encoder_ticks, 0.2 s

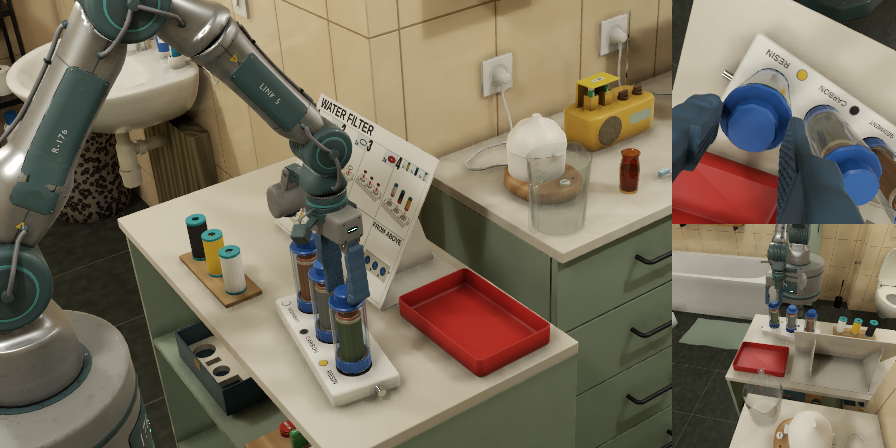R joints -18 31 114 -1 35 -10, 495 153 965, 0 -1 -100, -49 87 -1, 48. Torso joints 245. Base. Camera 394 -1164 1838, 7 86 -50, 99 -14 -10
1838,2397,3350,2040,2448,1932,48,245,0,0,2048

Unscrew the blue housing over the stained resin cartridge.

1842,2406,3329,2043,2456,2279,48,245,0,0,2048
